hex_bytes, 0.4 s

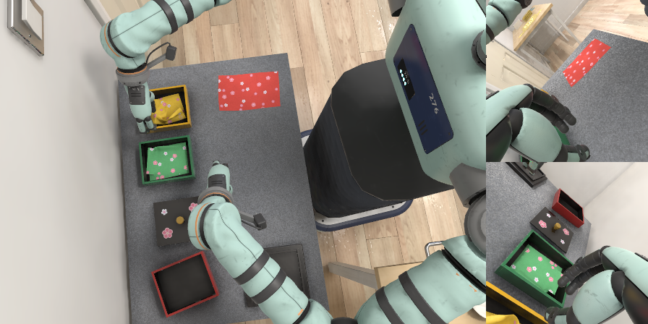R -223 810 280, 0 100 0, -3 0 -100, 27, tips 12 20 104, 18 59 105, 3 59 105. L -55 795 122, 0 100 0, 12 0 -99, 26, tips 13 -20 104, 18 -59 105, 3 -59 105. Base. Camera 918, -2 98 21, 100 2 0

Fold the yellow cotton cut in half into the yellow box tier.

7D07628458077F4B43A3E7FE7F37FF800800800800800800800800800800800800AD1800800800800800800800800800800800800
